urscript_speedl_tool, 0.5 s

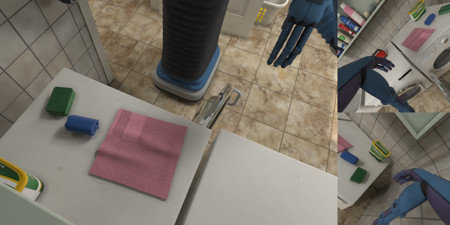R -432 396 524, 0 100 0, -43 0 -91, 116, tips 15 -27 139, 23 111 142, 6 111 142, -11 111 137. L 303 421 430, 0 100 0, 42 0 91, 116, tips 15 27 139, 23 -111 142, 6 -111 142, -11 -112 137. Camera 1508, 2 89 46, 100 -2 0

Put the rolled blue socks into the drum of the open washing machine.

speedl(in_tool([0.058, 0.028, 0.022, -0.06, -0.01, -0.06]), a=5) # right
rq_move(7) # right
set_thumb([0.000, 0.008, 0.004]) # right
set_index([0.000, -0.012, 0.000]) # right
set_middle([0.000, -0.012, 0.000]) # right
set_ring([0.000, -0.012, 0.000]) # right
speedl(in_tool([0.000, -0.001, 0.000, 0.00, 0.00, 0.00]), a=5) # left
rq_move(0) # left
set_thumb([0.000, 0.000, 0.000]) # left
set_index([0.000, 0.000, 0.000]) # left
set_middle([0.000, 0.000, 0.000]) # left
set_ring([0.000, 0.000, 0.000]) # left
